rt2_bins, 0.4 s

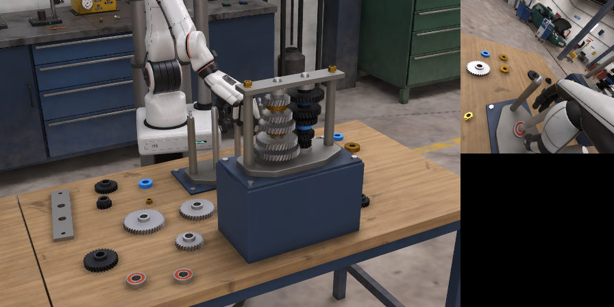R 445 201 941, 0 0 -100, 55 84 0, 64, tips 22 24 177, 34 109 178, 9 108 178, -14 57 91, -31 57 81. Base. Camera 2159 -73 1676, -90 13 -43, 16 99 -2

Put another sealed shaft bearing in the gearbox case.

0 129 128 135 128 128 128 135 128 128 128 128 128 128 128 128 128 128 128 129 128 127 130 128 128 128
